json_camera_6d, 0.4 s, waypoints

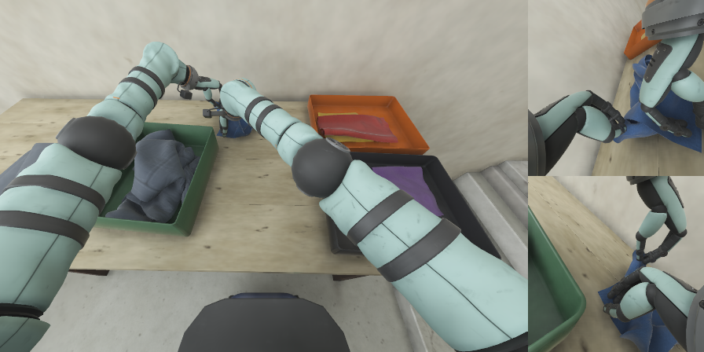R -141 -153 617, -23 65 72, -27 -75 60, 8, tips 13 29 104, 18 50 106, 3 49 105. L -159 -251 620, 11 49 87, -76 60 -25, 0, tips 14 -35 103, 17 -47 105, 3 -47 104. Base. Head 0 40. Camera 1238, 0 -56 -83
{"right": {"position": [-0.141, -0.153, 0.617], "rotation": [-0.934, 0.055, -0.354, -0.271, -0.754, 0.598], "gripper": 0.008, "thumb": [0.013, 0.029, 0.104], "index": [0.018, 0.050, 0.106], "middle": [0.003, 0.049, 0.105]}, "left": {"position": [-0.159, -0.251, 0.620], "rotation": [0.645, 0.629, -0.434, -0.757, 0.605, -0.248], "gripper": 0.000, "thumb": [0.014, -0.035, 0.103], "index": [0.017, -0.047, 0.105], "middle": [0.003, -0.047, 0.104]}, "base": [0.000, 0.000, 0.000], "head": [0.000, 0.699]}

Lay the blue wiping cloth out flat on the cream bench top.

{"right": {"position": [-0.124, -0.143, 0.611], "rotation": [-0.937, 0.058, -0.346, -0.268, -0.753, 0.601], "gripper": 0.009, "thumb": [0.013, 0.028, 0.104], "index": [0.018, 0.050, 0.105], "middle": [0.003, 0.051, 0.105]}, "left": {"position": [-0.159, -0.251, 0.620], "rotation": [0.645, 0.630, -0.434, -0.757, 0.604, -0.248], "gripper": 0.000, "thumb": [0.014, -0.043, 0.100], "index": [0.017, -0.042, 0.102], "middle": [0.004, -0.047, 0.103]}, "base": [0.000, 0.001, 0.000], "head": [-0.001, 0.699]}
